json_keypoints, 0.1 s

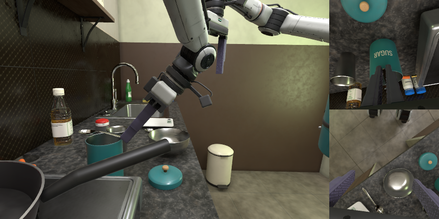R 440 8 298, 0 0 -100, 0 100 0, 128. L 480 308 126, 50 40 -77, -63 78 0, 8. Camera 125 527 281, 70 -68 -20, -70 -72 2
{"right": {"points": [440.5, 7.6, 417.8, 440.5, -66.3, 297.8, 440.4, 81.7, 297.9]}, "left": {"points": [420.6, 259.8, 218.8, 471.1, 319.1, 126.5, 489.0, 297.1, 126.4]}}

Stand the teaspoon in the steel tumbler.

{"right": {"points": [440.2, 7.6, 418.0, 440.2, -66.3, 298.0, 440.1, 81.7, 298.1]}, "left": {"points": [420.6, 259.7, 238.8, 473.7, 315.9, 146.5, 486.5, 300.2, 146.4]}}
